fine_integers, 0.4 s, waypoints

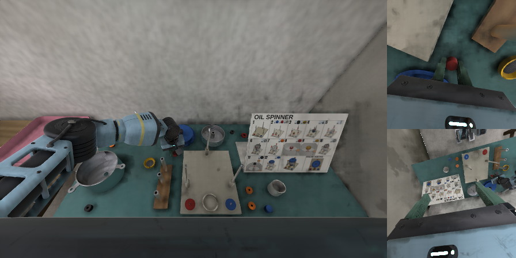R 303 -308 605, 0 0 -100, 0 100 0, 110. L 530 103 16, 0 0 -100, -26 97 0, 26. Base. Camera 146 0 633, 67 0 -74, 0 -100 0
30262,-30837,60468,-17,31389,22,11000,52968,10260,1611,-4085,31136,3,2608,0,0,0

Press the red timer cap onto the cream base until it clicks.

30263,-30835,60473,-17,31388,23,11000,52813,10369,6495,-4105,31129,-8,26,0,0,0
